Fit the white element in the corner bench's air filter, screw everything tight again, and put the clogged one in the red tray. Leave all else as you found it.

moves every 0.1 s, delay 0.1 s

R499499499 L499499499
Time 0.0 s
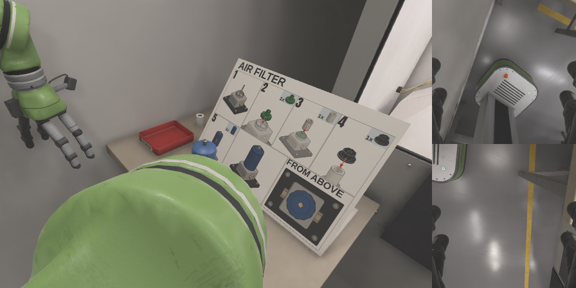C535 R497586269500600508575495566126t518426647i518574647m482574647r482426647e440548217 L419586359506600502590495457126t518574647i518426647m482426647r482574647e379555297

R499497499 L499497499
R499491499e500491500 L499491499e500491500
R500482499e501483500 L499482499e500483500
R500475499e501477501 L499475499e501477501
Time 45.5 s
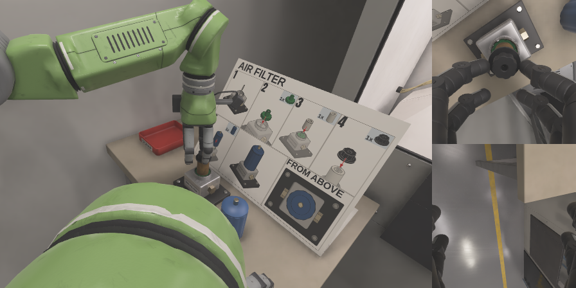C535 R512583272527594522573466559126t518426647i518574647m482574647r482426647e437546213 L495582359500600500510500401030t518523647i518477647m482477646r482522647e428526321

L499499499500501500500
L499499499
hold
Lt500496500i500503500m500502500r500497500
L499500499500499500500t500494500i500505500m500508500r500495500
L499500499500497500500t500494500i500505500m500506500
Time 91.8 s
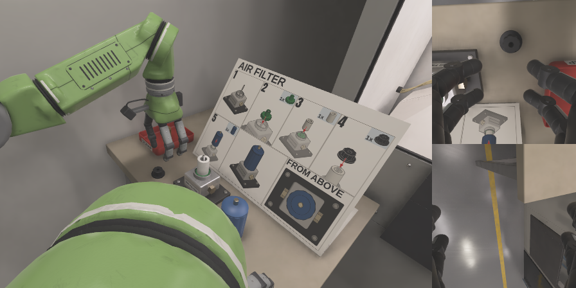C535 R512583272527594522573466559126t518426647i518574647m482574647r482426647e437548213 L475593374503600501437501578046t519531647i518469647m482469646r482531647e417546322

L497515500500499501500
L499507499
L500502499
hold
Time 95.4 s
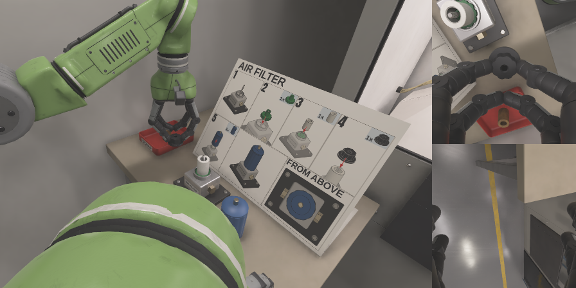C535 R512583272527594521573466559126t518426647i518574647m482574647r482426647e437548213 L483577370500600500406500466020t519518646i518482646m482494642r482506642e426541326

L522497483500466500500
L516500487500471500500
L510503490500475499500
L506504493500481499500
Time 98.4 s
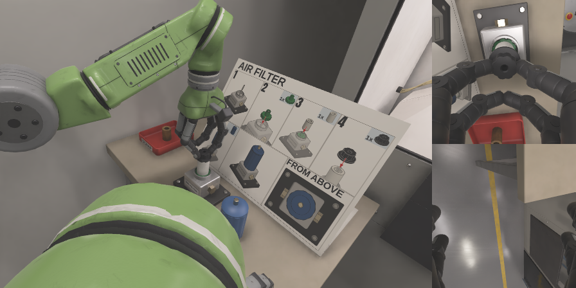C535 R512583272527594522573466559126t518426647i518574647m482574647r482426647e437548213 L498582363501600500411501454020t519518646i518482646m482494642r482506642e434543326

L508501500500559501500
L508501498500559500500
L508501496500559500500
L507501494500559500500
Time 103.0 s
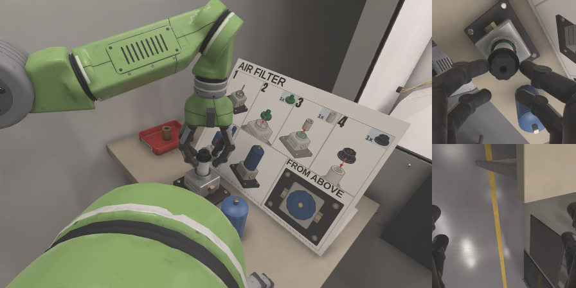C535 R512583272527594522573466559126t518426647i518574647m482574647r482426647e437548213 L501582355500600500598500521030t518523647i518477646m482478646r482522646e432531321

L506499504501444500500
L505499505500443500500
L504499507500444500500
L502499508500444500500
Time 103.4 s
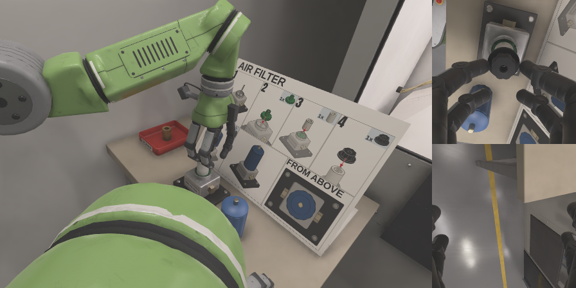C535 R512583272527594522573466559126t518426647i518574647m482574647r482426647e437548213 L504582357500600499551501586030t518523647i518477646m482478646r482523647e436534323

L501499508501444500500
L498500508501444500500
L497499508500444499500
L495499507500443499500
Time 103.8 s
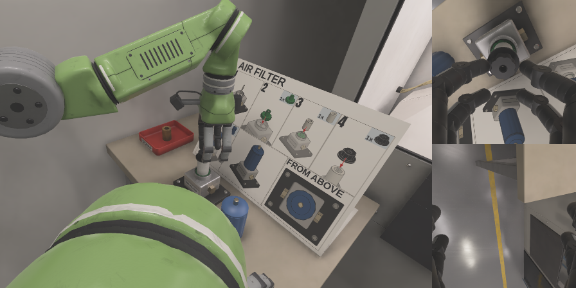C535 R512583272527594522573466559126t518426647i518574647m482574647r482426647e437548213 L504582361500600500472500596030t518523647i518477646m482478646r482523647e438537325

L494499506500444500500
L493500505500444500500
L492499504500444500500
L491500502500444500500
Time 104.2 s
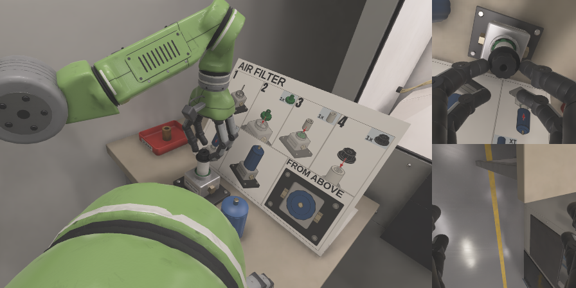C535 R512583272527594522573466559126t518426647i518574647m482574647r482426647e437548213 L502582363500600500410500544030t518523647i518477646m482478646r482523647e437540326

L490499500500444500500
L490499498500444500500
L491499497500444500500e496504498
L492499495500443500500
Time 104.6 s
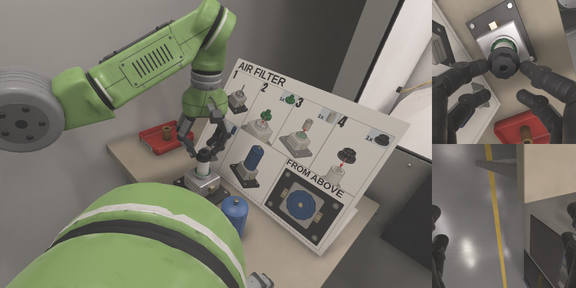C535 R512583272527594522573466559126t518426647i518574647m482574647r482426647e437548213 L498582363500600500407500464030t518523647i518477646m482478646r482523647e435544326

L493500494500445500500
L494500493500453500500
L496499494500464500500
L498499496500479500500
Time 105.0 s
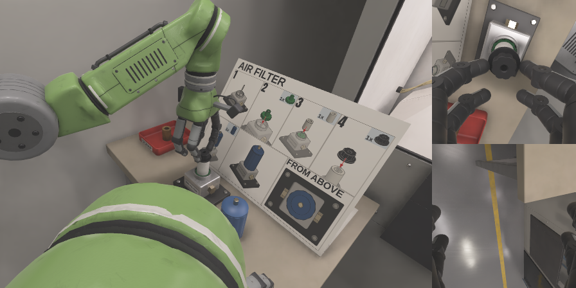C535 R512583272527594522573466559126t518426647i518574647m482574647r482426647e437547213 L496582361500600500455500411030t518523647i518477646m482478646r482523647e433546325

Le500493500
hold
L499500500
hold
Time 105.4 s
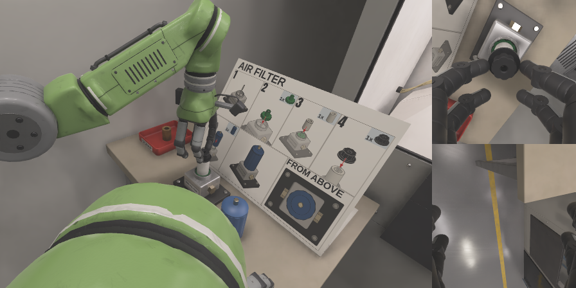C535 R512583272527594522573466559126t518426647i518574647m482574647r482426647e437547213 L496582361500600500466500406030t518523647i518477646m482478646r482523647e433546324

hold
L499499499500501500500t500497500i500502500m500502500r500497500
L499499500500503500500t500495500i500508500m500508500r500495500
L499499500500505500500t500495500i500510500m500506500r500495500
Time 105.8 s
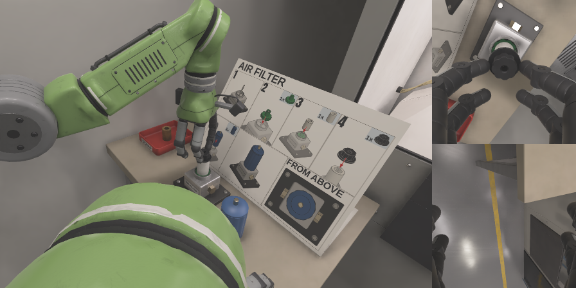C535 R512583272527594522573466559126t518426647i518574647m482574647r482426647e437547213 L496582361500600500465500406028t518522647i518478646m482478646r482521647e433546324

L499499500500507500500t500495500i500504500r500495500
L500499501500516500500t501500500i500499500m500504500r500495500
L501499503500527500500t500496499i500506498m500503499r500496499
L503499504500540500500t500490496i500517494m500512495r500488495
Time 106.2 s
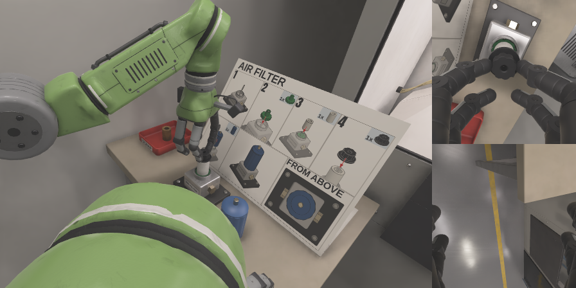C535 R512583272527594522573466559126t518426647i518574647m482574647r482426647e437547213 L496582361500600500449500414024t518520647i518480647m482485646r482515647e433546325

L505499505500550500500t500483493i500526489m500519491r500481491
L506499504500555500500t500482492i500528487m500520490r500480490
L507499502500556500500t500482492i500529487m500514493r500486493
L507499500500556500500m500513494
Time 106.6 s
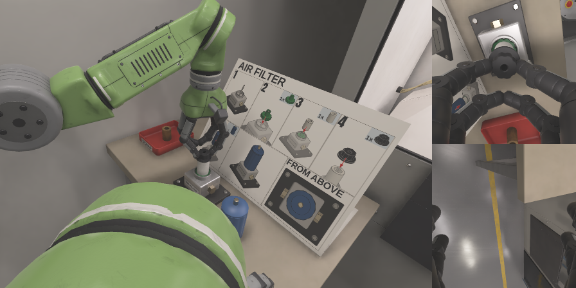C535 R512584272527594522573466559126t518426647i518574647m482574647r482426647e437547213 L498582364500600500405500470020t519518646i518481647m482495642r482506642e435543326

L507499498500557500500
L507499497500557500500i500528487
L506499495500557500500
L505499494500556500500
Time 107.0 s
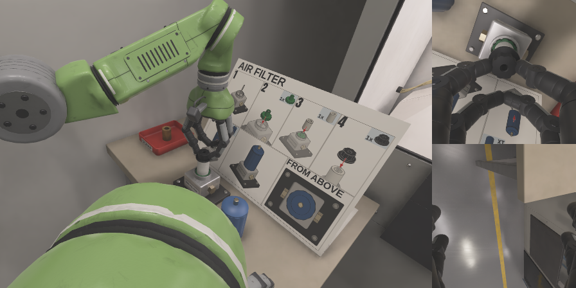C535 R512584272527594522573466559126t518426647i518574647m482574647r482426647e437547213 L502582363500600500413500550020t519517646i518481647m482495642r482506642e437540326

L504499493500556500500
L502499492500556500500
L501499491501556500500
L499499491501556500500
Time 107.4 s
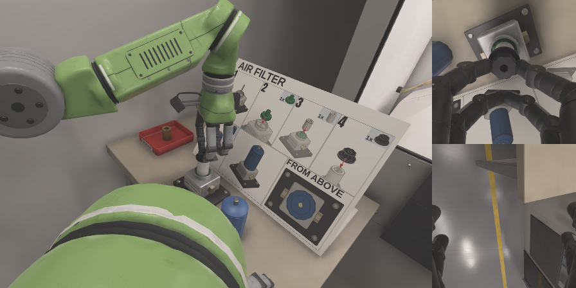C535 R512584272527594522573466559126t518426647i518574647m482574647r482426647e437547213 L504582360500600499477501597020t519517646i518481647m482495642r482506642e437537325

L497499492500557500500
L496499492500557500500
L494499493501556500500
L493499494501556500500t500483493i501529487
